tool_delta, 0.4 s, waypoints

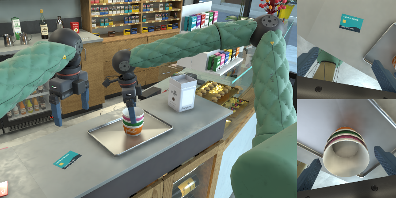R -38 516 910, 17 99 1, -4 0 100, 106. L -213 406 700, 0 100 0, 46 0 89, 106. Camera 609, 2 45 89, 100 -4 0

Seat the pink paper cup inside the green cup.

R500500497 L500500500
